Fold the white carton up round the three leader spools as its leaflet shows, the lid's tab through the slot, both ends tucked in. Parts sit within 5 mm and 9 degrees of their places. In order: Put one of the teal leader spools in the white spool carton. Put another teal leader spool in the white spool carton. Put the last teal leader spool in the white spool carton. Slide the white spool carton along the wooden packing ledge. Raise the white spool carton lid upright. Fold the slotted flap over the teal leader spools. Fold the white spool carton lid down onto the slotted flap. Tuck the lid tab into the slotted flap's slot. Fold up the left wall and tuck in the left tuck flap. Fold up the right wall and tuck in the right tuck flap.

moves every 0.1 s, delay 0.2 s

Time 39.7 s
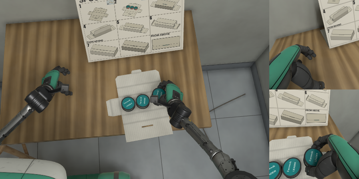C569 R525794356458589517538500593051t516515624i524580625m506582625r490543555l478542551e567708258 L435790367539591515525505403073t515497624i524409626m506409625r490459566l479461560e361766279

R499504500
R498510500
R497516500
R497519501
R499518501
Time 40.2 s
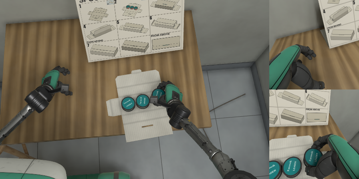C569 R525797356458589517538500592051t516515624i524580625m506582625r490543555l478542551e566711259 L435790367539591515525505403073t515497624i524409626m506409625r490459566l479461560e361766279

R499515500
R500511500
R500508499t500511499i500496500m500493499
Rt500504500i500499500m500498500
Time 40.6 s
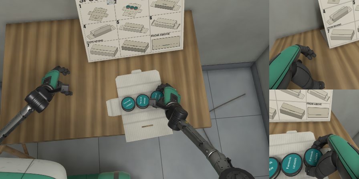C569 R524804356458589517538500592051t516515624i524580625m506582625r490543555l478542551e566716261 L435790367539591515525505403073t515497624i524409626m506409625r490459566l479461560e361766279

Rt500499500i500501500m500501500
Rt500499500i500501500
R500499500t500498500i500502500m500502500
Rt500498500i500503500m500503500
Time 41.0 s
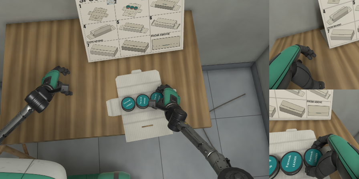C569 R524806356458589517538500592053t516513624i524581625m506582625r490543555l478542551e566716261 L435790367539591515525505403073t515497624i524409626m506409625r490459566l479461560e361766279

Rt500494500i500506500m500506500r500499502l500499501
Rt500493500i500506500r501497503
Rr500499506l501498505
Rr500499504l501499504
